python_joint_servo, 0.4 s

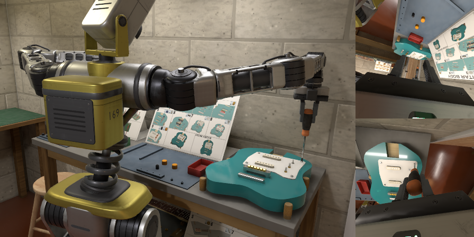R joints 107 61 -108 50 -82 93 -16, 483 -551 222, 0 0 -100, 7 -100 0, 29. L joints 105 57 -99 124 -58 48 -33, 359 59 265, 0 -71 -70, 100 0 0, 46. Torso joints 472. Base. Camera -687 -487 503, 90 34 -26, 36 -93 1
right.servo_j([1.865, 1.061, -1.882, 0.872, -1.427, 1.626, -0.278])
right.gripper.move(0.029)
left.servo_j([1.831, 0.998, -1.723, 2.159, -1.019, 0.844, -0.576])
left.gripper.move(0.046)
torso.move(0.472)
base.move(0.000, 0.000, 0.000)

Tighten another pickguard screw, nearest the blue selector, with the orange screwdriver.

right.servo_j([1.869, 1.069, -1.890, 0.881, -1.423, 1.619, 0.552])
right.gripper.move(0.000)
left.servo_j([1.830, 0.997, -1.723, 2.158, -1.020, 0.843, -0.575])
